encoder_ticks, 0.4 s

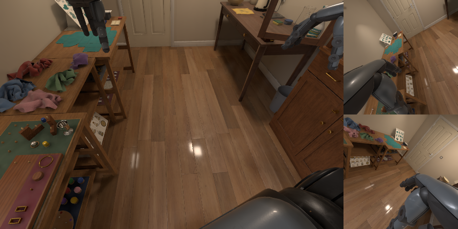R joints -14 66 69 125 89 -111 11, 327 -509 453, 0 0 -100, 100 0 0, 96, tips 17 -13 122, 29 106 123, 6 107 125, -18 107 121. L joints 110 41 -72 72 -99 85 -124, 602 -46 467, 0 0 -100, -100 0 0, 96, tips 17 13 122, 29 -106 123, 6 -107 125, -18 -107 121. Torso joints 675. Base. Head -25 48. Camera 119 -33 649, 61 -28 -74, -41 -91 0
1892,2803,2832,3465,3065,784,2177,96,17,-13,122,29,106,123,6,107,125,-18,107,121,3301,2509,1227,2865,916,3012,632,96,17,13,122,29,-106,123,6,-107,125,-18,-107,121,675,0,0,2048,1769,2591

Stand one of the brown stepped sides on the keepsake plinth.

1892,2806,2829,3464,3064,786,2178,96,17,-13,122,29,106,124,6,107,125,-18,107,121,3300,2508,1227,2860,917,3011,628,96,17,13,122,29,-106,123,6,-107,125,-18,-107,121,675,69,0,2048,1769,2591
